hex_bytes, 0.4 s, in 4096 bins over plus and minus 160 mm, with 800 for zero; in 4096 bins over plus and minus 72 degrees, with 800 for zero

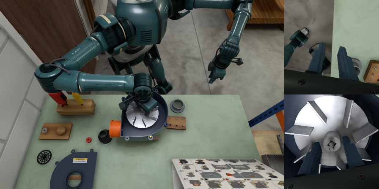R -2 661 301, 0 100 0, -71 -1 70, 40. L 366 713 503, 0 100 0, -19 0 -98, 24. Base. Camera 1635, -1 87 50, 100 1 0

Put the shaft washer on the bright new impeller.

8668476368027FF81CA3E800800800800800800C8B800800800
